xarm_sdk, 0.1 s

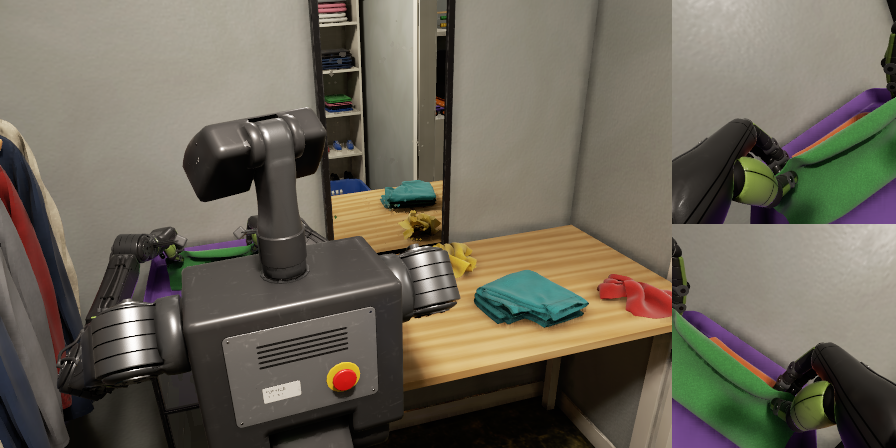R 677 -11 985, 45 21 -87, 87 10 48, 1, tips 16 39 124, 22 55 126, 3 56 125, -13 50 121, -28 52 109. L 690 183 987, 43 -26 -87, -86 19 -48, 0, tips 18 -42 123, 19 -57 126, 4 -54 126, -13 -48 122, -27 -50 109. Base. Camera -603 89 1580, 89 -23 -40, -28 -96 -6
right.set_servo_cartesian([676.7, -11.5, 985.3, 151.2, -8.0, 100.9])
right.set_gripper_position(11)
right.move_thumb(16.3, 39.0, 124.0)
right.move_index(21.9, 54.6, 125.7)
right.move_middle(3.4, 55.8, 124.8)
right.move_ring(-12.8, 49.7, 121.5)
right.move_little(-27.7, 51.7, 109.2)
left.set_servo_cartesian([689.6, 182.8, 986.9, -151.2, -7.9, -106.9])
left.set_gripper_position(0)
left.move_thumb(18.5, -41.6, 122.9)
left.move_index(19.2, -56.9, 126.2)
left.move_middle(4.3, -53.9, 125.6)
left.move_ring(-12.7, -48.1, 122.0)
left.move_little(-27.5, -49.6, 109.4)
base.move(0.0, 0.0, 0.0)

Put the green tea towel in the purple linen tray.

right.set_servo_cartesian([661.9, -10.3, 980.7, 152.8, -8.3, 100.7])
right.set_gripper_position(0)
right.move_thumb(16.7, 54.9, 118.0)
right.move_index(20.4, 45.0, 122.1)
right.move_middle(3.8, 51.5, 123.0)
right.move_ring(-12.4, 49.6, 121.5)
right.move_little(-27.7, 52.3, 109.2)
left.set_servo_cartesian([674.6, 184.5, 983.0, -153.0, -8.3, -106.6])
left.move_thumb(19.8, -71.5, 106.9)
left.move_index(19.6, -33.8, 115.9)
left.move_middle(4.3, -44.6, 121.0)
left.move_ring(-12.5, -47.3, 121.7)
left.move_little(-27.6, -50.4, 109.4)
base.move(0.0, -0.1, 0.0)
